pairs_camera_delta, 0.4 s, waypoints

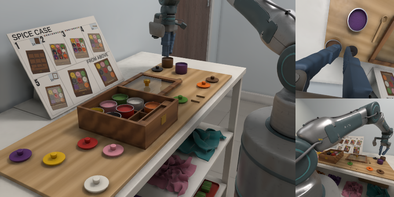R 84 -206 1409, -4 94 35, -51 28 -81, 13. Base. Camera 1270, 0 -91 -41

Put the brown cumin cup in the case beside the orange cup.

position x=-2 y=+1 z=-2 | base forward=+0 left=+0 turn_left=+0.0
